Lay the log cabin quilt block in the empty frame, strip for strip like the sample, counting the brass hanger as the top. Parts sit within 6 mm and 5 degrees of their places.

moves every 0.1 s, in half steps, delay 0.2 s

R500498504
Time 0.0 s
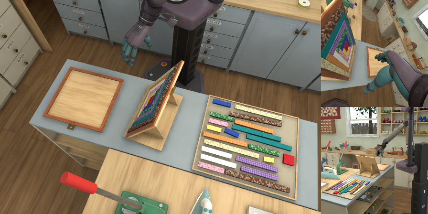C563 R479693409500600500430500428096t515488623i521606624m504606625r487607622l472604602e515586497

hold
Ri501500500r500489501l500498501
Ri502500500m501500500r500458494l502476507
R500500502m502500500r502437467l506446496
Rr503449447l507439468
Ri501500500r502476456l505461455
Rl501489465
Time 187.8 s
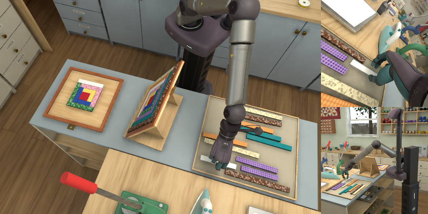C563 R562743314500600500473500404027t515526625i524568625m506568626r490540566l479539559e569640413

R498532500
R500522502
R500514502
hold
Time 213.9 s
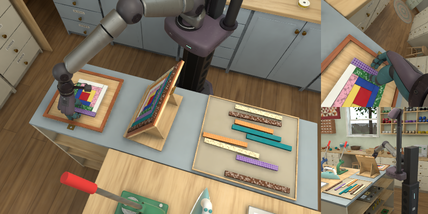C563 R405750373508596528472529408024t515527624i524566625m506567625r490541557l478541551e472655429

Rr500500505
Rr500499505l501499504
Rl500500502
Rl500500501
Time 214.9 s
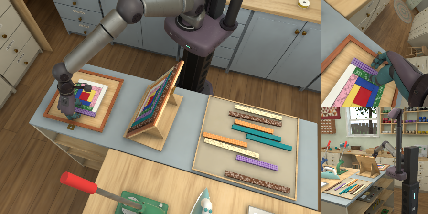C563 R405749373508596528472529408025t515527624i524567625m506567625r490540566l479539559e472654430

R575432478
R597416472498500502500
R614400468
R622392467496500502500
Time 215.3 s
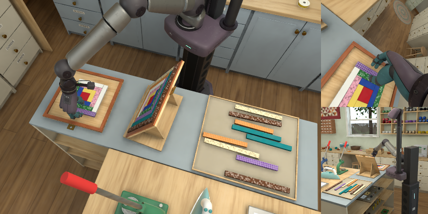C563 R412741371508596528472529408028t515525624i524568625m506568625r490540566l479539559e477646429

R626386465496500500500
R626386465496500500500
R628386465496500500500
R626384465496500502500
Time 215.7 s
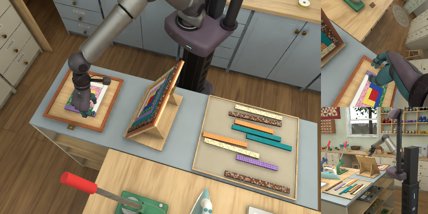C563 R431725365507596526472527408028t515525624i524568625m506568625r490540566l479539559e492629431

R626384465494500501500
R626384465494500501500
R626384465494498499500
R628386467494498499500
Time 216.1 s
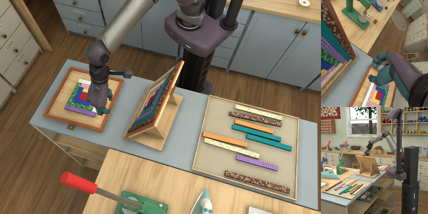C563 R451706359506597523471524407028t515525624i524568625m506568625r490540566l479539559e507617436

R628388465494500501500
R633394464494500501500
R639404462494500501500
R647426461492500501500
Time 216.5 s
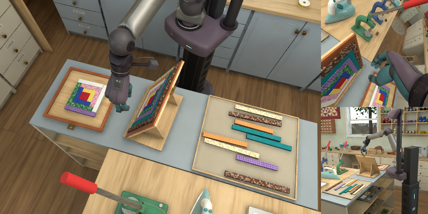C563 R472687352505598520472520406028t515525624i524568625m506568625r490540566l479539559e520610442

R655454458492500501500
R659490457492500501500e556494504
R657526456494500501500
R653558460494498501500
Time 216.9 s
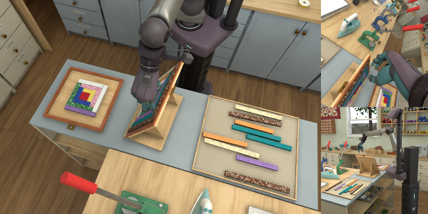C563 R496674345504599516472516406028t515525624i524568625m506568625r490540566l479539559e529606447

R647578461492498501500
R641590463492500501500
R639594464492500501500
R637598464492500501500
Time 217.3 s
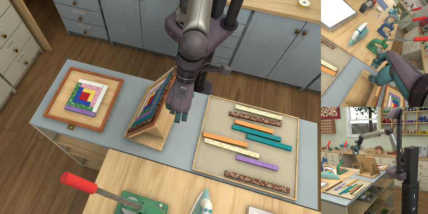C563 R521681338503599512472512405028t515525624i524568625m506568625r490540566l479539559e538607444

R637600464492500501500
R637600464492500501500
R637600464494500501500
R637598464494500501500
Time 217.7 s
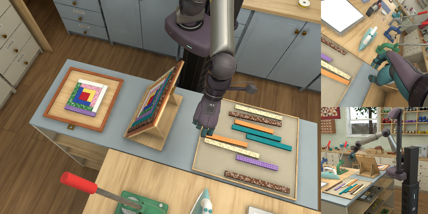C563 R544697331502600508472508404028t515525624i524568625m506568625r490540566l479539559e547611437

R637598464494500501500
R637598462492498503500
R637598462
R635596464494500501500
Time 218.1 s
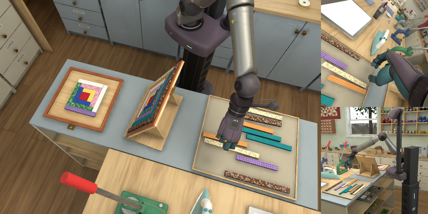C563 R566714324502600505471505404028t515525624i524568625m506568625r490540566l479539559e561621428

R633594464
R622586467496500500500
R610576471496500500500
R589560479
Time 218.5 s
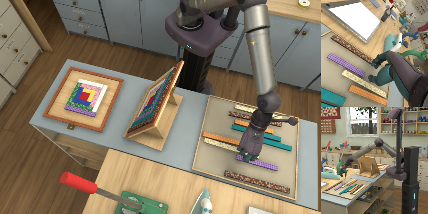C563 R588730317500600502472502404028t515525624i524568625m506568625r490540566l479539559e576636420

R566544485496500500500
R543528491
R523514494
hold
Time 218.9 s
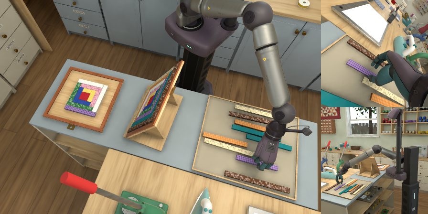C563 R605742313500600501472501404028t515525624i524568625m506568625r490540566l479539559e584651416

hold
hold
hold
hold
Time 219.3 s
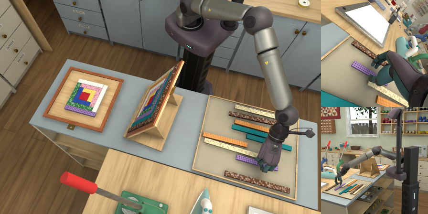C563 R608744312500600500472500404028t515525624i524568625m506568625r490540566l479539559e586654415

hold
R498498504
hold
hold
R498498502
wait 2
R498514502
R498530504
R498536504
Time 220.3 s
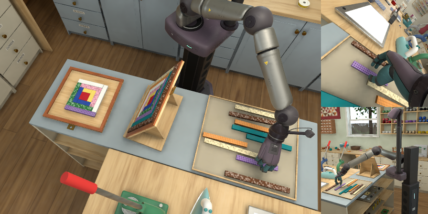C563 R607744312500600500472500404028t515525624i524568625m506568625r490540566l479539559e586654415

R498532502
R500522502
R500516502
hold
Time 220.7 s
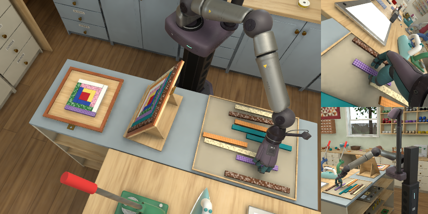C563 R607749312500600500472500404028t515525624i524568625m506568625r490540566l479539559e586657415

hold
hold
Rt500506500i500495500m500495500
hold
Ri500495500m500495500
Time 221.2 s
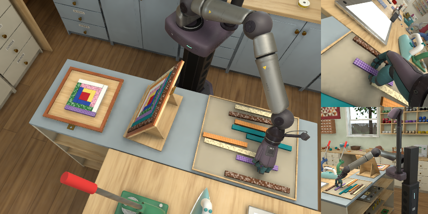C563 R607751312500600500472500404028t515525624i524568625m506568625r490540566l479539559e587658414

Rt500505500i500495500m500495500
Rt500502499i500499499m500499499
Rt501507498i499498499m500497498r500500499l500500499
Rt501512496i499496498m500496497r500500497l501500497
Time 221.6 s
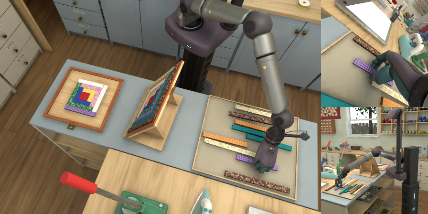C563 R607751312500600500472500404019t515529625i524563626m506563626r490540566l479539559e587658414

Ri499495499
Rm499495498r500500497
Rr500500497l501500498
Ri499494498l500500498
